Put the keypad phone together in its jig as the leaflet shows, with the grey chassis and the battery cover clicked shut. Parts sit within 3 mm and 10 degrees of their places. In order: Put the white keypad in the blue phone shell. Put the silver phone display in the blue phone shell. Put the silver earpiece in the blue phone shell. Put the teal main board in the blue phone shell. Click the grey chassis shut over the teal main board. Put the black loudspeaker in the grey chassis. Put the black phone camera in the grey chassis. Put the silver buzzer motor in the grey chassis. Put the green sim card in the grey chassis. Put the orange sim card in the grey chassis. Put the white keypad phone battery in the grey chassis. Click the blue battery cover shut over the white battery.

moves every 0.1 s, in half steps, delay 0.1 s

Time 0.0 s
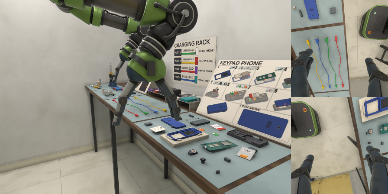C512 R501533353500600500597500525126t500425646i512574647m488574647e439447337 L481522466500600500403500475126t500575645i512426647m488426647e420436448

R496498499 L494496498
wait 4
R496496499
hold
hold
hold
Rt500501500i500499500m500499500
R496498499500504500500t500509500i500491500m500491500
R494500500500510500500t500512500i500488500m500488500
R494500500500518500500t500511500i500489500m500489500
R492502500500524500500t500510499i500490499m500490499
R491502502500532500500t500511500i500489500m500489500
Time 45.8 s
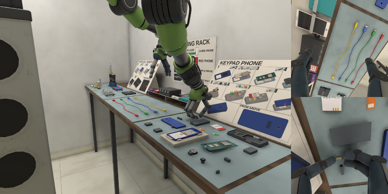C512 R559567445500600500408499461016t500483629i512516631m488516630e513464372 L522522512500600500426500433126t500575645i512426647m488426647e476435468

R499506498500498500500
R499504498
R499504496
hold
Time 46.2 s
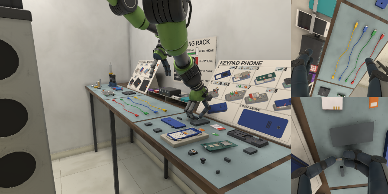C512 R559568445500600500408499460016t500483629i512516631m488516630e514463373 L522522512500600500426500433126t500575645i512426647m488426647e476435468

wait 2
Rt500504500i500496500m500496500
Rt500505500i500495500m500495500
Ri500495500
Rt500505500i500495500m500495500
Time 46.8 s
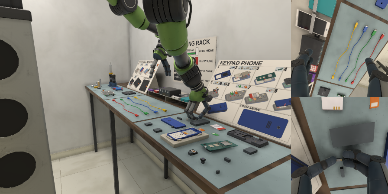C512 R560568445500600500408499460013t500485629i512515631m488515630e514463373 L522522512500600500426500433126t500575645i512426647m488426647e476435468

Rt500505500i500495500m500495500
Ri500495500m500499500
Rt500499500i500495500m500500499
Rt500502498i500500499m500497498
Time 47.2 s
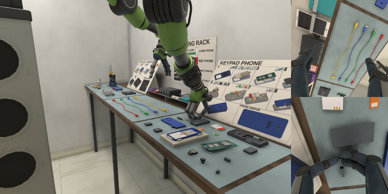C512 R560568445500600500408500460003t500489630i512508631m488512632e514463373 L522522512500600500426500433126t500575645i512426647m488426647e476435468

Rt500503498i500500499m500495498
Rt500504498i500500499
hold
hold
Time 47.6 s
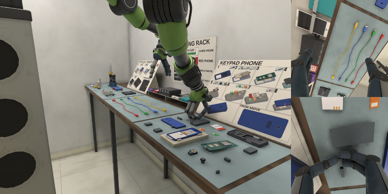C512 R560568445500600500408499460003t500489629i512507630m488512631e514463373 L522522512500600500426500433126t500575645i512426647m488426647e476435468

R499494498
R499490496
R497484495501502498500
R496480491501506498500
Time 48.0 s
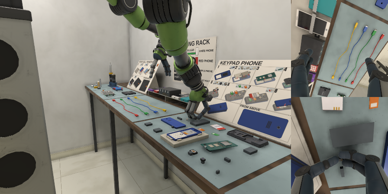C512 R560568445500600500408499460002t500490629i512506630m488512632e514463373 L522522512500600500426500433126t500575645i512426647m488426647e476435468

R496476486500512500500
R493474481500516500500
R493476475500522500500
R491478472500524500500
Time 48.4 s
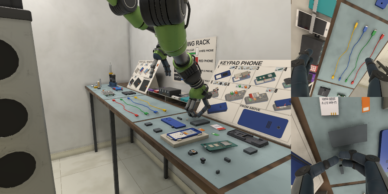C512 R559565443500600500406500465002t500490629i512506630m488512632e511466369 L522522512500600500426500433126t500575645i512426647m488426647e476435468

R490484470500528500500
R488486469500528500500
R487490467500530500500
R487490467500530500500
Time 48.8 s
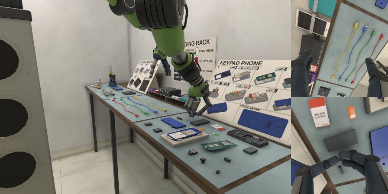C512 R557562439500600500402500480002t500490629i512506630m488512632e509468364 L522522512500600500426500433126t500575645i512426647m488426647e476435468

R487492467500532500500
R487492467500532500500
R487494467500532500500
R487494467500532500500
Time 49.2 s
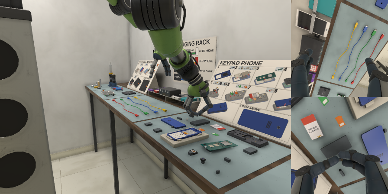C512 R555561434500600500400500497002t500490629i512506630m488512632e507469360 L522522512500600500426500433126t500575645i512426647m488426647e476435468

R486492469500532500500
R487492467500532500500t500503499m500494497
R487494465500530500500
R487496465500530500500
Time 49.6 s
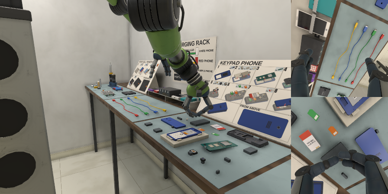C512 R553560429500600501401500516002t500490629i512506630m488512632e505470357 L522522512500600500426500433126t500575645i512426647m488426647e476435468

R487498465500532500500
R485498466499532502500
R487498467499532502500
R489498468500532500500
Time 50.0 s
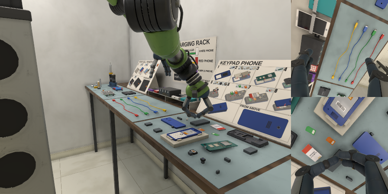C512 R551559423500600501406500533002t500490630i512506630m488512632e504471354 L522522512500600500426500433126t500575645i512426647m488426647e476435468

R489500466498532499500
R490500464498532499500
R490498464500532500500
R489498466500532500500
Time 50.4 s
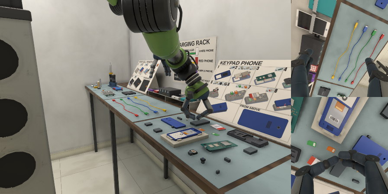C512 R550559419500600500412500548002t500490630i512506630m488512632e503472352 L522522512500600500426500433126t500575645i512426647m488426647e476435468

R489498466500532500500
R487500465500532500500
R487500465500532500500
R487502467499532502500
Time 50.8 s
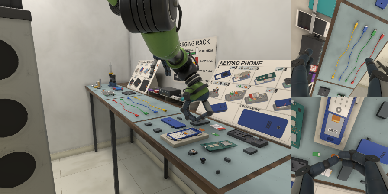C512 R548559413500600501424500565002t500490630i512506630m488512632e502472349 L522522512500600500426500433126t500575645i512426647m488426647e477435468

R487502467499532502500
R487504467500532500500
R487506467500532500500
R489506468500530500500
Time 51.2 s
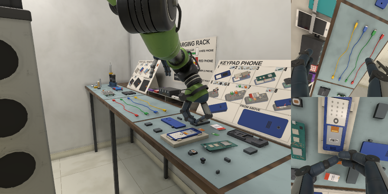C512 R545560407500600501437499578002t500490630i512506630m488512632e501473347 L522522512500600500426500433126t500575645i512426647m488426647e477435468

R489508472500526500500
R490510476500520500500
R492512483500514500500
R495512490
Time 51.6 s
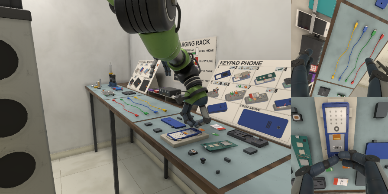C512 R544561403500600501450499587002t500490630i512506630m488512632e501473345 L522522512500600500426500433126t500575645i512426647m488426647e477435468

R497508495500504500500
hold
hold
hold
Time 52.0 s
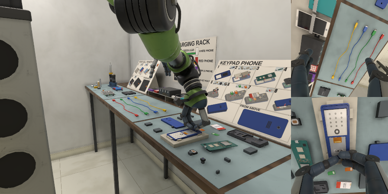C512 R543563402500600501453499588002t500490630i512506630m488512632e501473345 L522522512500600500426500433126t500575645i512426647m488426647e477435468

hold
R501500496
hold
R499502496
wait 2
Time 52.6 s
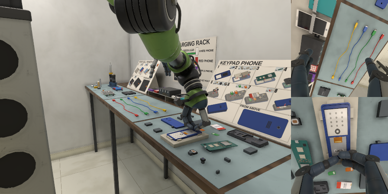C512 R544563401500600501453499588002t500490630i512506630m488512632e501473345 L522522512500600500426500433126t500575645i512426647m488426647e477435468

hold
hold
hold
R498500499
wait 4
R498500499
hold
hold
hold
R500498500
R499498502
hold
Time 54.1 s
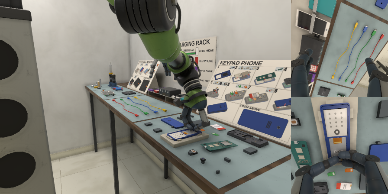C512 R543563402500600501453499588002t500490630i512506630m488512632e501473345 L522522512500600500426500433126t500575645i512426647m488426647e477435468

hold
hold
R499498498
hold
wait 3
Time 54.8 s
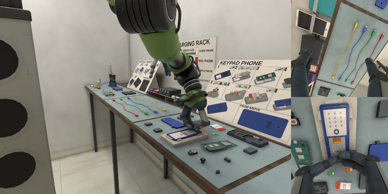C512 R543563402500600501453499588002t500490630i512506630m488512632e501473345 L522522512500600500426500433126t500575645i512426647m488426647e477435468

R499500498
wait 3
Rt500502499m500497498
Rt500501500m500499500
Rt500498500i500502500m500501500
Rt500497500i500503500m500503500
Rt500495500i500505500m500505500
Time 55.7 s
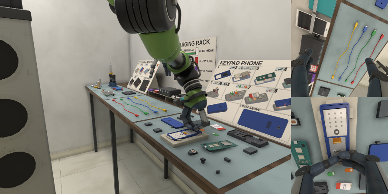C512 R543563402500600501453499588002t500490630i512506630m488512632e501473345 L522522512500600500426500433126t500575645i512426647m488426647e477435468

Rt500494500i500508501
Rm500503499
Rm500501499
Rt500499499i500503500m500500499
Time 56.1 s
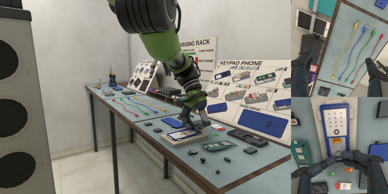C512 R543563402500600501453499588014t500483630i512513630m488516632e501473345 L522522512500600500426500433126t500575645i512426647m488426647e477435468

hold
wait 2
R499494498t500497500i500504500m500503500
R499488498t500488500i500512500m500512500
R502480494t500487500i500513500m500513500
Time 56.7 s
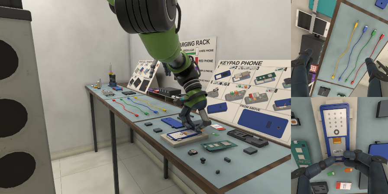C512 R543563402500600501453499588019t500481629i512518630m488517631e501473345 L522522512500600500426500433126t500575645i512426647m488426647e477435468

R505476489499502502500
R511472482
R515474475499504502500
R522478469498504501500
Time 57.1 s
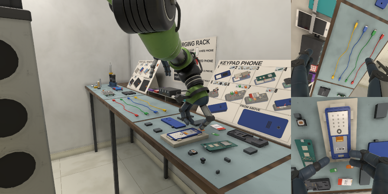C512 R544559400499600501454499589043t500469629i512529630m488529631e500473343 L522522512500600500426500433126t500575645i512426647m488426647e477435468

R523484465497506503500
R525490464497506503500
R525494464499506504500
R525496464499506504500
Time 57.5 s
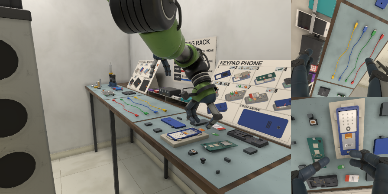C512 R548557395497600499457499590043t500469629i512529630m488529631e500473340 L522522512500600500426500433126t500575645i512426647m488426647e477435468

R526496462497506503500
R526500462497506503500
R524504461497506503500
R523510463
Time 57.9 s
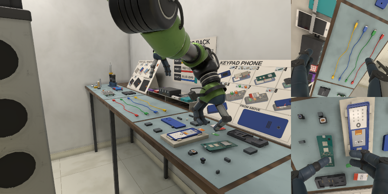C512 R553557389495600498460499592043t500469629i512529630m488529631e500474339 L522522512500600500426500433126t500575645i512426647m488426647e477435468

R521514462499504502500
R520522466499504502500
R517528471498504501500
R512532479498504501500
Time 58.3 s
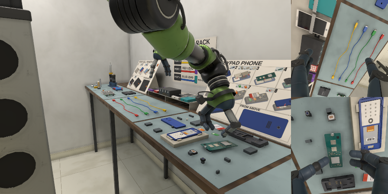C512 R556559383493600498462499593043t500469629i512529630m488529631e500474338 L522522512500600500426500433126t500575645i512426647m488426647e477435468

R506532485
R503530488
R500526494
R499520496
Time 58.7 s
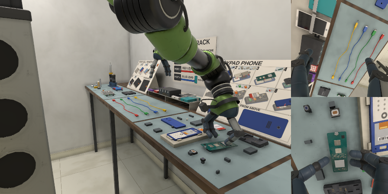C512 R558565380492600497464500593043t500469629i512529630m488529631e502473340 L522522512500600500426500433126t500575645i512426647m488426647e477435468

R498514499
R498508499
hold
hold
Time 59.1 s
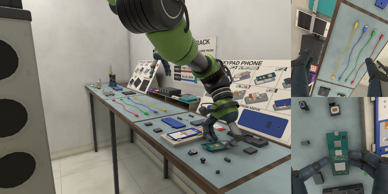C512 R558567380493600497464500593043t500469629i512529630m488529631e503473341 L522522512500600500426500433126t500575645i512426647m488426647e477435468

hold
R499500498
R498502499
hold
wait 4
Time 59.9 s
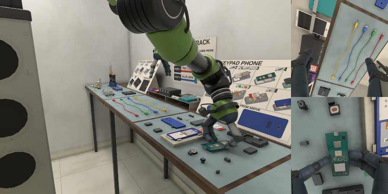C512 R557568381493600497464500593043t500469629i512529630m488529631e503473341 L522522512500600500426500433126t500575645i512426647m488426647e477435468

R498498499
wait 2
Rt500505500i500495500m500495500
hold
Ri500495500m500495500
Rt500501500i500499500m500499500
Rt500502499i500499499m500498499
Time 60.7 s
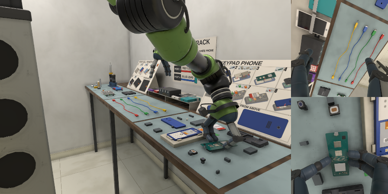C512 R557568381493600497464500593035t500474629i512525631m488525631e503473341 L522522512500600500426500433126t500575645i512426647m488426647e477435468

Rt500503499i500498499m500498499
hold
Rt500503499m500497499
Ri500497499
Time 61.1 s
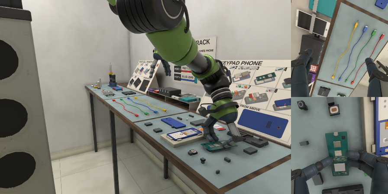C512 R557568381493600497464500593031t500476628i512524630m488524630e503473341 L522522512500600500426500433126t500575645i512426647m488426647e477435468

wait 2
R499496498
R499492498
R499488498
R498484499
R496478501
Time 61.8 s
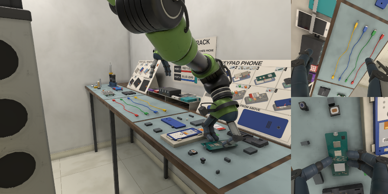C512 R557567380493600497464500593031t500476628i512524630m488524630e502473341 L522522512500600500426500433126t500575645i512426647m488426647e477435468

R493474502
R491472504
R490474507
R487476509
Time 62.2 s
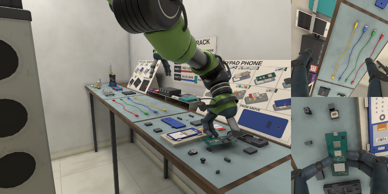C512 R557563381493600497464500593031t500476628i512524630m488524630e501473339 L522522512500600500426500433126t500575645i512426647m488426647e477435468

R483478510501498498500
R480480511
R476482512
R475484514501498498500
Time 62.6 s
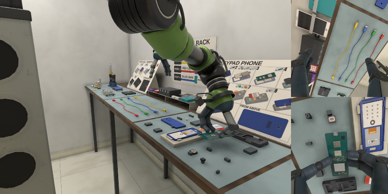C512 R555560382493600497463500593031t500475628i512524630m488524630e499474338 L522522512500600500426500433126t500575645i512426647m488426647e477435468

R475486514501496498500
R475490514
R475492514
R475494514502498499500
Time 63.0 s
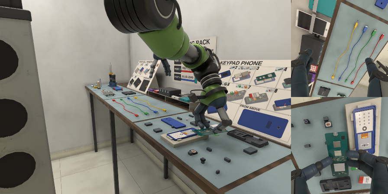C512 R550557385495600497461501592031t500475628i512524630m488524630e498474337 L522522512500600500426500433126t500575645i512426647m488426647e477435468

R475496514
R473498513502496499500
R473498515501496498500
R475498516
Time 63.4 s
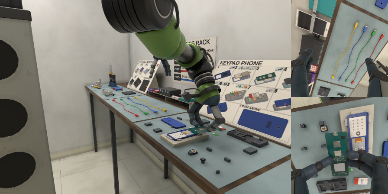C512 R547557387496600498461500592031t500475628i512524630m488524630e497474336 L522522512500600500426500433126t500575645i512426647m488426647e477435468

R474500517501498498500
R477500516501498498500
R475502516501498496500
R475502514503498497500
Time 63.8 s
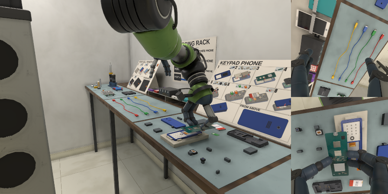C512 R542557391497600498459501591031t500475628i512524630m488524630e497474336 L522522512500600500426500433126t500575645i512426647m488426647e477435468

R473502515502496499500
R473504515
R473506515501496498500
R475508514
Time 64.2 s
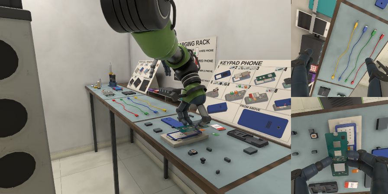C512 R538557393498600499457500590031t500475628i512524630m488524630e497474336 L522522512500600500426500433126t500575645i512426647m488426647e477435468

R478510512
R482514511502498499500
R483516510
R488516507
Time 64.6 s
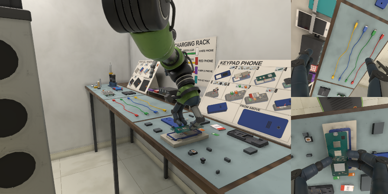C512 R535559396500600499456501590031t500475628i512524630m488524630e497474337 L522522512500600500426500433126t500575645i512426647m488426647e477435468

R491514504
R496512501
hold
R500504500
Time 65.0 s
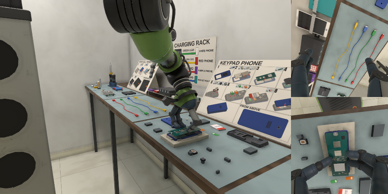C512 R533562397500600499456500590031t500475628i512524630m488524630e497474338 L522522512500600500426500433126t500575645i512426647m488426647e477435468

R501502498
hold
R499500498
hold
